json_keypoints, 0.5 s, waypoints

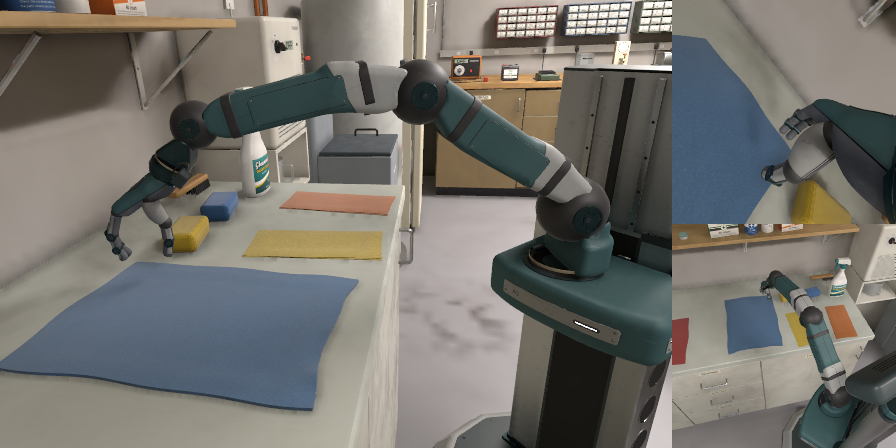R 692 -381 928, 0 0 -100, 85 -53 0, 58, tips 15 10 124, 21 83 125, 4 83 125. Camera 816 417 1262, -50 -78 -38, -83 56 -4
{"arm": {"points": [692.8, -381.6, 1048.2, 659.3, -360.7, 928.4, 725.4, -402.2, 928.1], "thumb": [15.0, 10.4, 124.3], "index": [21.2, 83.3, 124.8], "middle": [4.0, 83.5, 125.2]}}

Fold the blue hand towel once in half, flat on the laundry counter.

{"arm": {"points": [686.5, -377.3, 1014.5, 652.7, -356.4, 894.7, 719.1, -398.2, 894.3], "thumb": [15.2, 10.6, 124.3], "index": [21.1, 83.4, 125.4], "middle": [3.8, 83.0, 125.8]}}
